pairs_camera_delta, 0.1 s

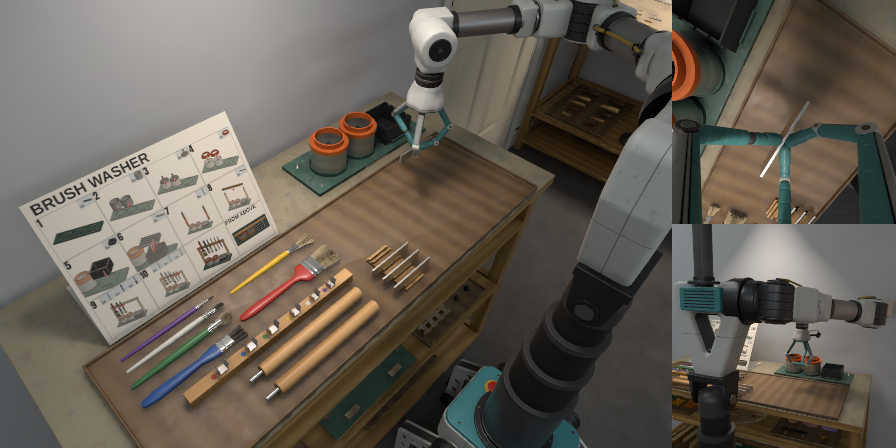R 196 -166 1219, -2 70 71, 70 52 -49, 3, tips 0 -9 167, 6 5 166, -5 5 166. Base. Camera 851, 2 -70 -72

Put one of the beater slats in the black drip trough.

position x=+18 y=-45 z=+37 rotation rx=+0.4 ry=+0.3 rz=+0.3 grip=-3 thumb thumb_x=+0 thumb_y=+2 thumb_z=-1 index index_x=-2 index_y=-2 index_z=-1 middle middle_x=+2 middle_y=-2 middle_z=-1
